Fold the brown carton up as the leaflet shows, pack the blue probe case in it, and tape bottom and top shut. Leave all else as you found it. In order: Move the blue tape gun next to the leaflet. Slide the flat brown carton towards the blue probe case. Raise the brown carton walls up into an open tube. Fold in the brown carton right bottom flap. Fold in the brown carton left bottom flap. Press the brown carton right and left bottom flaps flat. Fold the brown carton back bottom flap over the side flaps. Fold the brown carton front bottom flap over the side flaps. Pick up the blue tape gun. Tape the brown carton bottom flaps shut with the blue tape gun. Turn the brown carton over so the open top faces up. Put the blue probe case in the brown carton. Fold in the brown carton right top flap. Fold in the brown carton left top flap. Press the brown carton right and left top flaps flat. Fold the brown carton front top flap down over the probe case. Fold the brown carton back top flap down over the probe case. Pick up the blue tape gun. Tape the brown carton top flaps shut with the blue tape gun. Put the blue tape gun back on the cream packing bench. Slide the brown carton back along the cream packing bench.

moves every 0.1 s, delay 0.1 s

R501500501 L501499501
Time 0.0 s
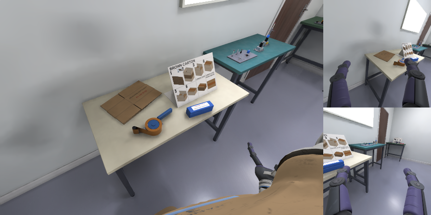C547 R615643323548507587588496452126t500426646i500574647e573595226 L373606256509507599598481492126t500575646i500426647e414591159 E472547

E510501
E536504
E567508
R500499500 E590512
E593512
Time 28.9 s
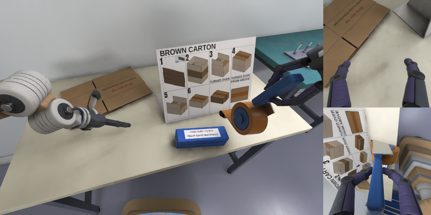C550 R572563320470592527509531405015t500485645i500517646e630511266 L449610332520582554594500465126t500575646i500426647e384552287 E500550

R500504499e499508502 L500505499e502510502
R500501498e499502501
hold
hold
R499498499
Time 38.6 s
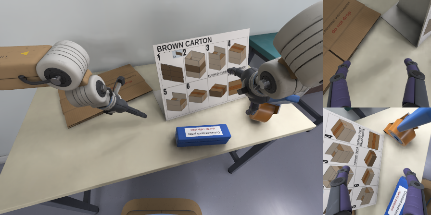C550 R560577336518576563543551426126t500425646i500573647e587489287 L465605340515587547593504463126t500575646i500426647e404533301 E500550

R465493503497468481500e490500503 L513494506498500502500e519485505
R466493503498469480500e483499502 L513495506498500501500e518490504
R466492503499469480500e479496502 L513494506499501501500e517493503
R464492502500468479500e479497502 L513495506499501502500e518491503
R465494502501469479500e481500502 L513496506498501502500e520490502
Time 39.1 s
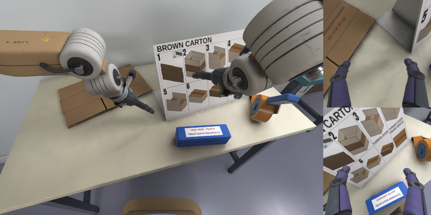C550 R539574339506573568594518471126t500426646i500573647e574487288 L473603345512589543592506462126t500575646i500426647e416526304 E500550

R465493503501468479500e482500500 L513495506498501502500e520491502
R468493502501470480500 L512495505
R480495500501481488500 L508496503499500501500
hold
hold
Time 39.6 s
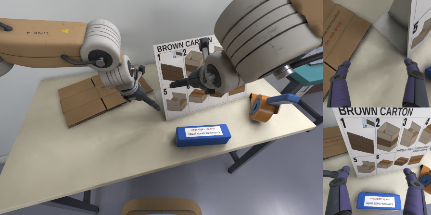C550 R526571340499572569599491511126t500426646i500573647e567486288 L478602347510591540592507461126t500575646i500426647e423523304 E500550

L500498499
hold
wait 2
R501499499 L499499499
hold
hold
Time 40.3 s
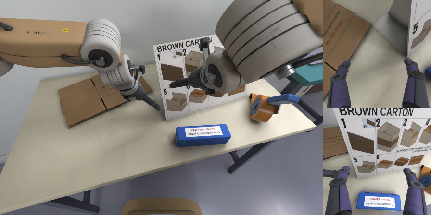C550 R526572340498572569599492511126t500426646i500573647e567486288 L478602347510591540592507461126t500575646i500426647e423523304 E500550

hold
B501501504
B502503515
B504505529
B507507544
B509510555
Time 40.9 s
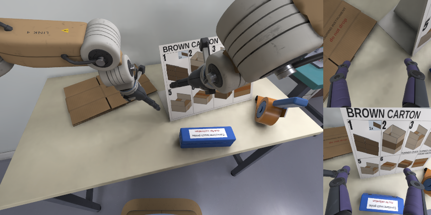C550 R526572340498572570599492511126t500426646i500573647e565487290 L478602347510591540592507461126t500575646i500426647e420523304 E500550

B510512564
B511512569
B511513570
B510512567
B509511561
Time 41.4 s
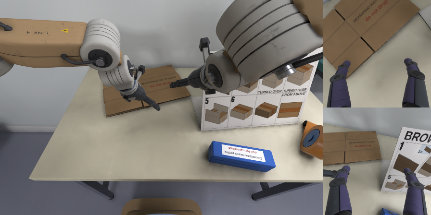C550 R526572340498572569599492511126t500426646i500573647e567487287 L478602347510591540592507461126t500575646i500426647e422523304 E500550

B508509551
B506507537
B504504522
hold
L502498499
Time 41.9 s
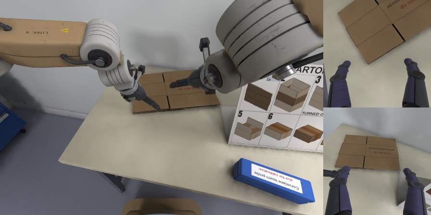C550 R526572340498572569599492511126t500426646i500573647e568486287 L478602347510591540592507461126t500575646i500426647e423523304 E500550

hold
hold
hold
R500493495 L477500504501492501500t500491500i500510500
R500486491 L454500508503483502500t500494502i500505502e480497497
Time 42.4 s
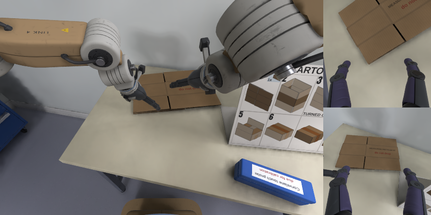C550 R526572340498572569599492511126t500426646i500573647e567487288 L478602347510591540592507461126t500575646i500426647e423523304 E500550

R499484489 L444501509504480502500t500489503i500518504e476493495
R500487490 L446501510504480502500t500498499i500503499e479495495
R500490493 L447501510503480502500t500500498i500500498e482495495
R501493495 L447501510503480502500t500502498i500496497e485494495
R501495497 L447500510503481502500t500499500
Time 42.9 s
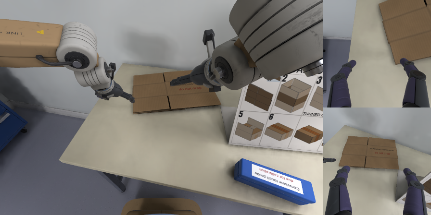C550 R526565336498572570599492511126t500426646i500573647e569482284 L450603353492588546599511496111t500565647i500438648e411520302 E500550

R500497497 L446501511504480502500t500490502i500515502
R500497498 L446501511505480502500t500497500i500501500
L446501510506481502500t500493500i500509501
L446501510508481502500t500503499i500494499
L446501510509482503500t500503499
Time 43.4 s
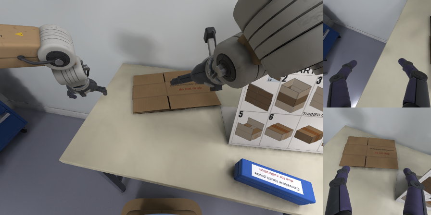C550 R526564335498572569599492511126t500426646i500573647e569481283 L420604360473584546594512532103t500561647i500441648e401521299 E500550

L447501510510482503500
R501499498 L448501510510482502500
L446501510510482502500
L446500511510482502500
L447501510510483502500
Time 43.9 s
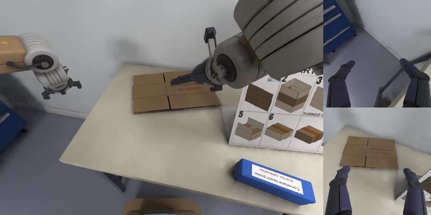C550 R526564335498572569599492511126t500426646i500573647e569481283 L390606366454575547577507564110t500563646i500437647e394526296 E500550

L452500509509484502500
L471499505506490502500
L492498502
hold
hold
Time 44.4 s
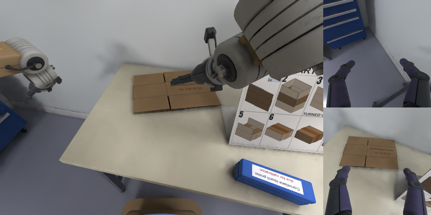C550 R526564335498572569599492511126t500426646i500573647e569481283 L370606370442568544560500580110t500563646i500437647e393531296 E500550

hold
hold
L502498498
L503498498
hold
hold
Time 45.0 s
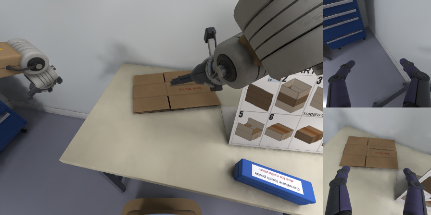C550 R526564335498572569599492511126t500426646i500573647e569481283 L370606370442568544560500580110t500563646i500437647e393531296 E500550

hold
B500500498
B500500490
B499501479
B498501468
B498501458
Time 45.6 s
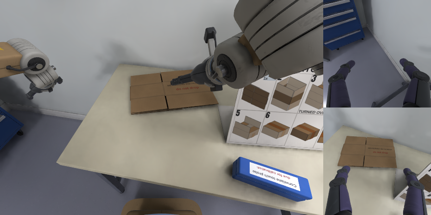C550 R526564335498572569599492511126t500426646i500573647e569481282 L370607370442568544560500580110t500563646i500437647e393531296 E500550

B498501447
B497501439
B497502433
B497502427
B497502424
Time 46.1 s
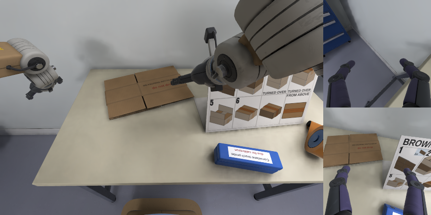C550 R526564335498572569599492511126t500426646i500573647e571481280 L370606370442568544560500580110t500563646i500437647e395531299 E500550

B496502422
B496502421
B497501424
B497501427
B497502434
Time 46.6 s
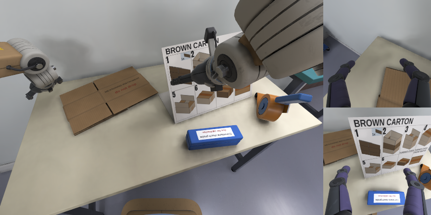C550 R526564335498572570599492511126t500426646i500573647e569481283 L370606370442568544560500580110t500563646i500437647e393531296 E500550

B497502440
B498501449
B498501457
B498501468
B499500478
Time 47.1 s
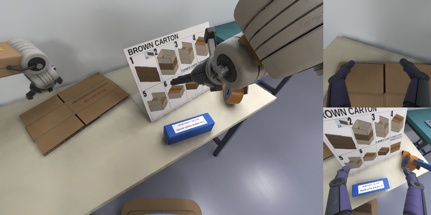C550 R526564335498572569599492511126t500426646i500573647e569481283 L370606370441568544560500580110t500563646i500437647e393531296 E500550

B500500490
hold
hold
hold
hold
